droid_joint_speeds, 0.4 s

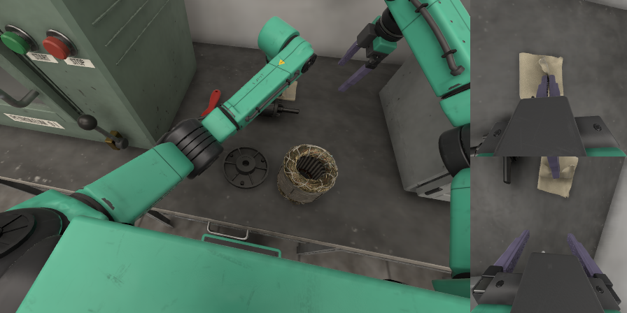R joints 85 28 -64 60 77 -91 -65, 638 -201 105, 21 19 -96, 97 4 22, 80. L joints 58 -13 -37 56 18 -78 45, 653 -51 35, 48 -23 -85, 3 -96 28, 3. Torso joints 640. Camera 120 12 455, 48 10 -87, 19 -98 0

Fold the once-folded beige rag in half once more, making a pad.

[0.00, 0.00, 0.00, 0.00, 0.00, 0.00, 0.00, 0.00, 0.03, -0.06, -0.04, -0.14, -0.01, 0.10, 0.03, 1.00, 0.000]
